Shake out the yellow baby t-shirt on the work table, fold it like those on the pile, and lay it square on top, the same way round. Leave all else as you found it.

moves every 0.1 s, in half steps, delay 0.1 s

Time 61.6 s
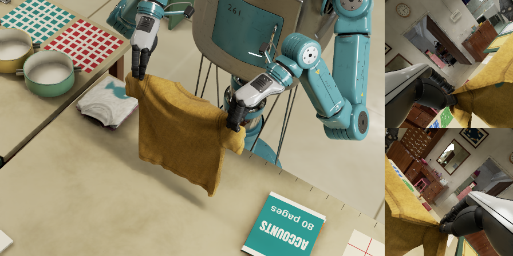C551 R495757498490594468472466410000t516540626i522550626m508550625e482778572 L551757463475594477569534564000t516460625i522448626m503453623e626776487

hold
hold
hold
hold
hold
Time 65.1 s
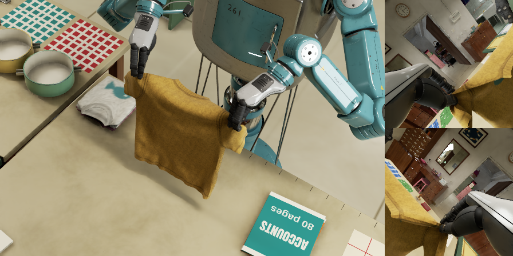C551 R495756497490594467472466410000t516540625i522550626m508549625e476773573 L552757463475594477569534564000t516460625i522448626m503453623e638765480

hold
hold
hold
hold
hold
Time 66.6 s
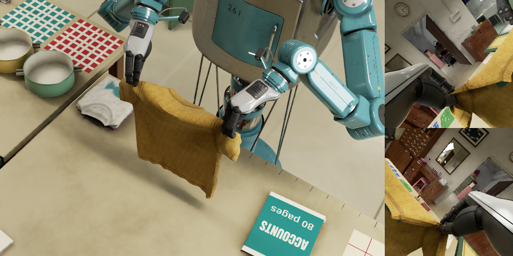C551 R492757492490594468472466410000t516540625i522550626m508549625e476772572 L549757458475594477569534564000t516460625i522448626m503453623e635764480

R465504448 L466502446
R469504454 L470504452
R473506460 L472508457
R477508464 L474510461
R480510468 L476510466
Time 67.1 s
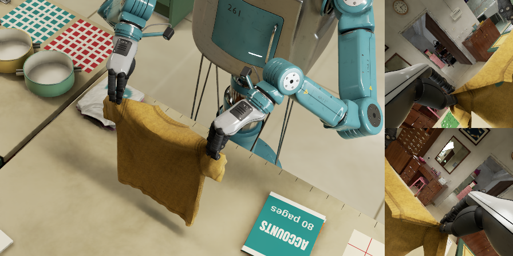C551 R483758478490594468472466410000t516540625i522550626m508549625e477768568 L539759443475594477569534564000t516460625i522448626m503453623e628763478

R482512473 L483508472
R483512481 L489508477
R488510488 L492510485
R493512492 L493512492
R499520497500500500500 L498520499
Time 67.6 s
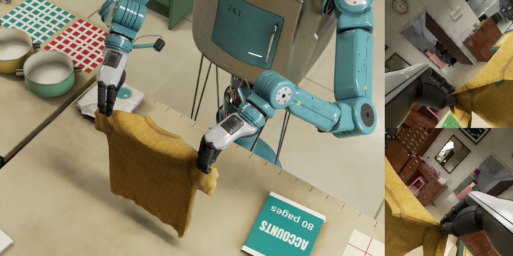C551 R478761471490594468472466410000t516540625i522550626m508549625e478767566 L534762435475594477569534564000t516460625i522448626m503453623e624762478

R503528504 L503530504501500498500
R507538508503500499500 L507540508
R508546511 L507548512503500499500
R509552513503500499500 L508552515503500499500
R508550515503500499500 L512550517502500496500
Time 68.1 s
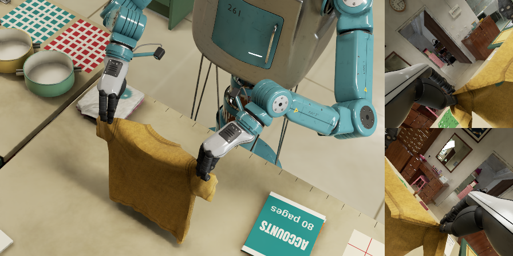C551 R479770472490595469472467410000t516540625i522550626m508549625e479772569 L535770437476594478570533564000t516460625i522448626m503453623e626767480

R508546515504500497500 L514546518502500496500
R508542515505500498500 L512542517504500497500
R510542516 L509540518504500497500
R513540520504500500500 L511538519504500495500
R515538520505500498500 L513536520504500495500
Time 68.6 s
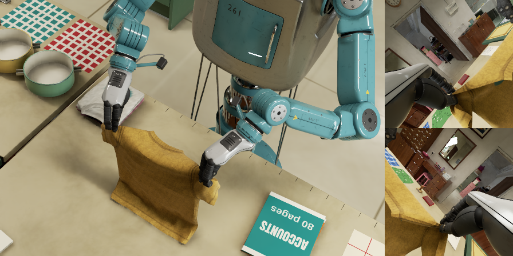C551 R481781476491596472471470409000t516540625i522550626m508549625e480778575 L538781441478595480570530565000t516460625i522448626m503453623e631772484

R516536521505500498500 L513534520504500495500
R515536523505500498500 L514536522e520508510
R516536526505500498500 L515536525502500496500
R517534528505500498500 L517534528503500495500
R519532529505500498500 L519536529504500495500
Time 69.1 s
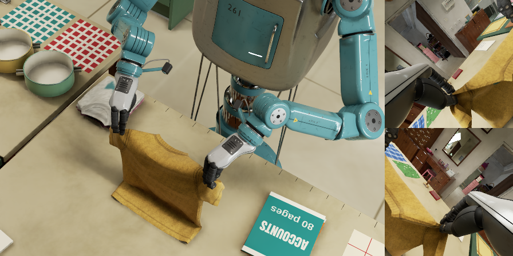C551 R486792483492597476471475408000t516540625i522550626m508549625e482783580 L542792447481597483571525565000t516460625i522448626m503453623e635775487

R519530529505500498500e499512524 L519534529504500495500
R521530530505500498500 L519532529504500495500
R519530529505500498500 L521530530
R519534529505500498500 L522530528504500497500
R521532530505500498500 L520530527504500495500
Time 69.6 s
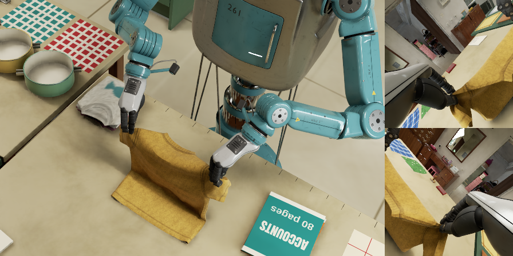C551 R491800491494598481471480407000t516540625i522551626m508549625e483787587 L547801455485598486572520566000t516460625i522448626m503453623e641779491

R521532530505500498500 L520532527504500495500
R519532529505500498500 L519530529504500495500
R521532530505500498500 L520530532
R520530532505500498500 L518528531504500497500
R517530533505500498500 L516530530504500495500
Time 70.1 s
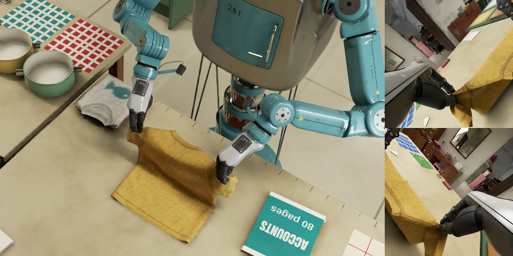C551 R496809499495599485470484406000t516540625i522551626m508550625e485791594 L552809463488599489573516567000t516460625i522448626m503453623e647781495

R517528533505500498500 L516530530
R520528532 L520530532502500496500
R521526535504500500500 L525530536504500495500
R522524537505500498500 L526528539504500495500
R522524537505500498500 L526524539504500497500
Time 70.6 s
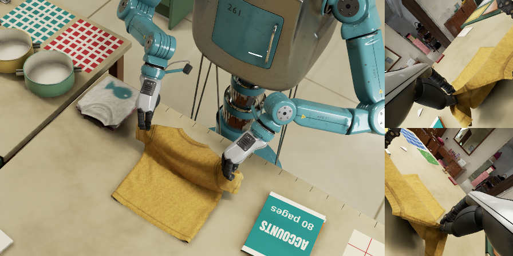C551 R501816508496599489470488405000t516540625i522551626m508550625e487794602 L558817472492599492573511567000t516459625i522448626m503453623e652784500

R522524537505500498500 L526522537502500496500
R526524539 L526522537502500496500
R527524540504500500500 L524524538504500495500
R528524538505500498500 L523524540
R527522535505500498500e506504525 L523524540504500497500e522500515
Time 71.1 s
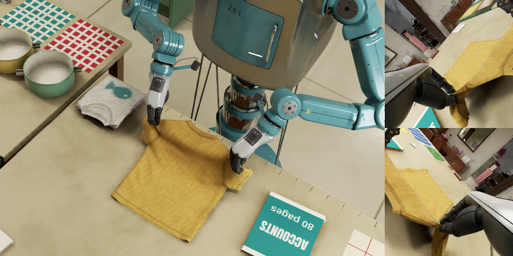C551 R508822518498600493470493405000t516540625i522551626m508550625e490797610 L565823482495600495573507568000t516459625i522448626m503453623e658785505

R526522533505500498500 L521524539504500495500
R525524532 L518524536
R520528532505500498500 L517524533502500496500
R516530530 L519526529503500495500
R513530524505500498500 L515528523504500495500
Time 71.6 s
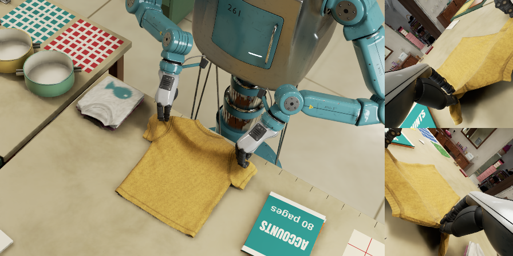C551 R514829527499600497470497405000t516540625i522551626m508550625e492798617 L570829492498600498573503568000t516459625i522448626m503453623e663785510

R509532518 L514532518504500497500
R507536512503500499500 L509536513
R506540510 L507538508501500498500
R504536506 L505532504
R503528504 L501524503
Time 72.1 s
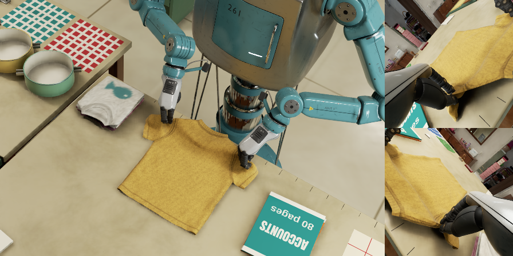C551 R517838532500600500470500405000t516540625i522551626m508550626e495798622 L573838497500600500573500568000t516459625i522448626m503453623e665786514

R501514503 L500512500
R500504500 L500504500
hold
hold
hold
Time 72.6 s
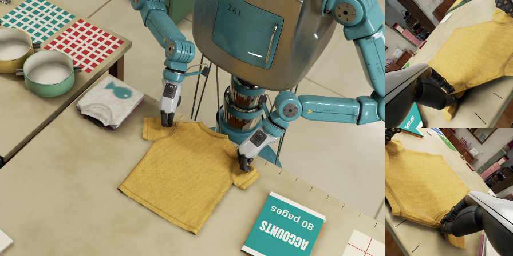C551 R517842532500600500470500405000t516540625i522551626m508550626e495798623 L573841497500600500573500568000t516459625i522448626m503453623e665787515

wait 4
Rt503535483i497478489 Lt504467484m502507497
Rt502521490i498489494m497497496 Lt502480491i498513494m502499499
Rt500497498i499510501m497512500 Lt500504498i499491500m501485501
Rt500482499i500520499m497521500 Lt499519499i499486499m500480501
Rt500478500i499520499m498520501 Lt499523500i499479499m501477502
Ri500515499m499513500 Lt500518501i499484499m501485501
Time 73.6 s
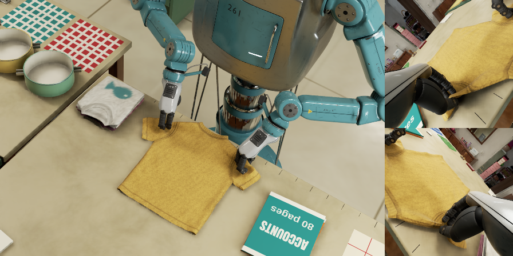C551 R517842532500600500470500405009t516537624i521560626m505561625e495798623 L573841497500600500573500568007t516464623i522441626m503441624e665787515

Rt499493500i500505500 Lt500506501i500492500m501493501
Rt500499500 Lt500501500
Lt500499500
Li500501500
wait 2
R500496500 L500496500
R499480502 L501482503
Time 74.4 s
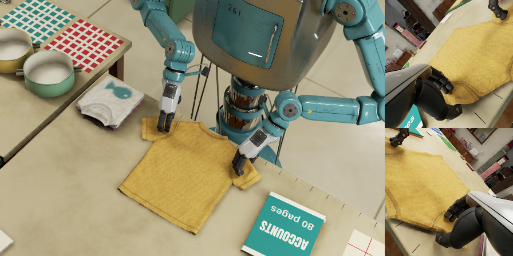C551 R517842532500600500470500405038t515520624i521573625m504574625e495798623 L573841497500600500573500568038t515480624i521427625m504426626e665787515

R500460504 L502464501
R497446505500498500500 L503448499
R496438505500496500500e477490487 L504436495500502500500
R492436503502492501500 L503434488500504500500
R489436499502488501500 L501436480500506500500e501472461
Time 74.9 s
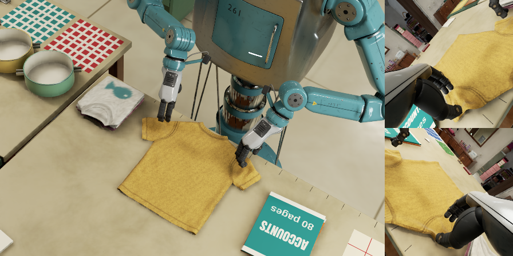C551 R517831533500600499471499404038t515520624i521573625m504574625e493797622 L574831497500600500574500567038t515480624i521427625m504427626e666785512

R485436495500488500500 L497436470500506500500
R479438492500488500500 L495436460500506500500
R476440490501488498500 L495440451500506500500
R476444490501488498500 L496446449500506500500
R480456490500490500500 L497460456500506500500
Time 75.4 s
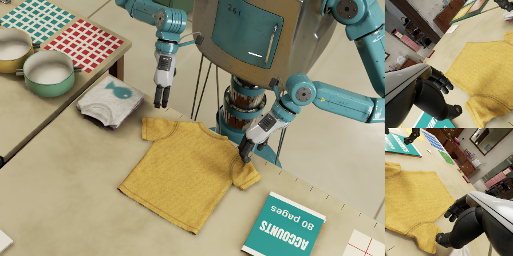C551 R512814532500600500482500402038t515520624i521573625m504574625e484793616 L574814488500600500577500563038t515480624i521427625m504427626e665777502

R486470493500492500500 L497474470
R494484495 L499486484
hold
R500500500
hold
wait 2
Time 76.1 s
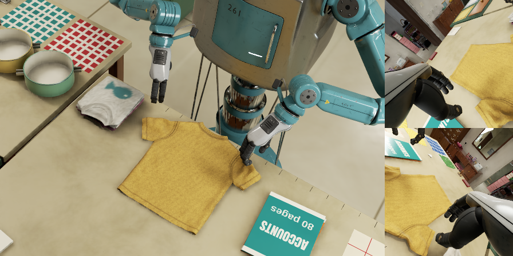C551 R509807531500600500487500401038t515520624i521573625m504574625e480791612 L573808481500600500579500561038t515480624i521427625m504427626e665773498

L499502502
hold
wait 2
R501506498 L500502500
R502518496502500501500e505522494 L498516499501500498500e496522500
R503534499e508542493 L498534499e495544502
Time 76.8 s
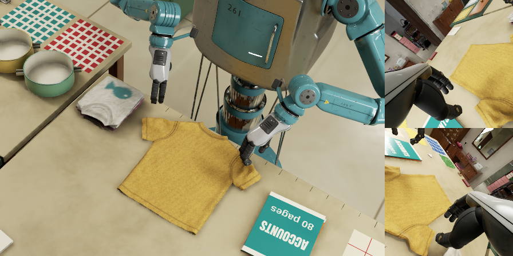C551 R509808530500600500487500401038t515520624i521573625m504574625e481791613 L573808481500600500579500561038t515480624i521427625m504427626e664774498

R500550500e509554500 L498550499e497556505
R498552499e507552503 L498550499e500554504
R500548500e504550500 L499546502e501550503
R502542501e504550497 L500542500e499548502
R500540500e504548497 L501540498e500548500
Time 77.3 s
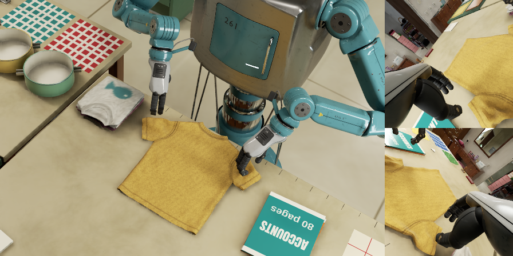C551 R509819530500600501487501401038t515520624i521573625m504574625e483803612 L573820482501600500579500561038t515480624i521427625m504427626e664786499

R500540500e504548497 L500540500e500548500
R500538500e504548495 L500538500e498548499
R501530498e512554490 L500530500e497546496
R499516497e519544489 Le497532496
Re514522494
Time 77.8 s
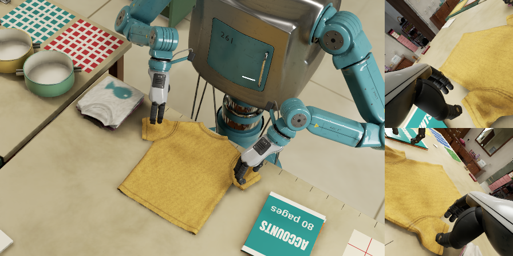C551 R509830530500600500487500401038t515520624i521573625m504574625e484816611 L573830481500600500579500561038t515480624i521427625m504427626e663799498

hold
hold
hold
R512494493500494500500t500502500i500498500m500499500 L494496490501508503500t500498500i500501500m500502500
R528486484500486500500t500503500 L486492478501516503500t500496500i500502500
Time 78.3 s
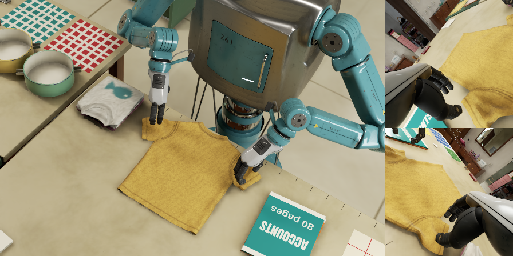C551 R509830530500600501488501401038t515521624i521573625m504574625e486819610 L573830481500600500579500561037t515479624i521427625m504427626e662801498

R543480476500480500500t501513497i500492498m500496499 L479488465499524502500t501487498i499508499m500505499
R549480473500476500500t500501500i500499500m500499500 L473488460499530502500t500498500i500501500m500501500
R553482468500474500500t500508498i500494499m500497499 L469488458499532502500i500500501m500501500
R554484466500472500500t499495501i500502501m500499501 L469490458499532502500t499505501i500498501
R554488466500472500500 L468492460499532502500
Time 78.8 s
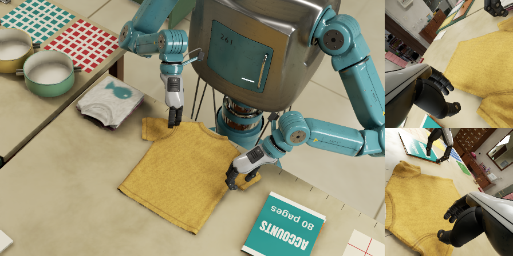C551 R522825523500600500508500400025t516529623i521567625m504570624e488820598 L566827472499600500592501540029t515475624i521430626m504430625e659797492

R556490467499472497500 L468492460501532503500
R559492466499472497500t500498501 L469494463501532503500
R562494463500474500500 L470496465498530504500
R566498461500474500500e507482439 L475498465498530504500
R567500457500474500500e491468436 L476500466499532502500
